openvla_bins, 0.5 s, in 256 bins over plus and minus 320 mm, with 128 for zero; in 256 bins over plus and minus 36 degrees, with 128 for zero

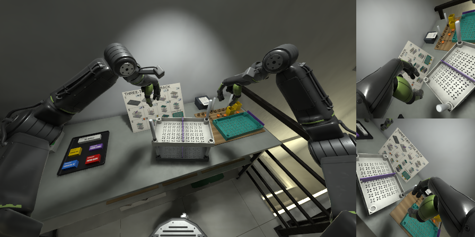R 213 -78 524, 0 73 68, -57 -56 60, 35, tips 15 22 124, 24 72 125, 6 72 125, -10 40 66, -21 39 59. L -109 -79 524, 0 73 68, -29 65 -70, 36, tips 15 -21 124, 24 -72 126, 6 -72 125, -10 -40 66, -21 -39 60. Base. Head 0 43. Camera 687, 0 -73 -68

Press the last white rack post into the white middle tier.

128 128 128 128 128 128 93 128 128 128 128 128 128 128 128 128 128 128 128 128 128 128 128 128 128 128 128 128 96 128 128 128 128 128 128 128 128 128 128 128 128 128 128 128 132 112 135 128 128
